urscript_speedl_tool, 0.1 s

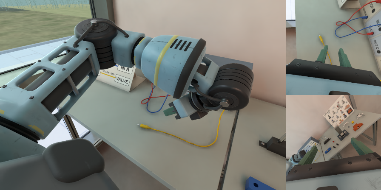R 327 11 -328, 61 42 67, 53 42 -74, 110. L 97 309 338, -35 77 53, 83 0 56, 35. Base. Head 45 36. Camera 423, 0 59 81, 100 0 0

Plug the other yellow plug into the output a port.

speedl(in_tool([0.000, 0.000, 0.000, 0.00, 0.00, 0.00]), a=5) # right
rq_move(0) # right
speedl(in_tool([0.014, -0.116, 0.109, 0.40, 0.00, -0.40]), a=5) # left
rq_move(173) # left
set_base([0.000, 0.000, 0.00])
set_head([0.00, 0.00])
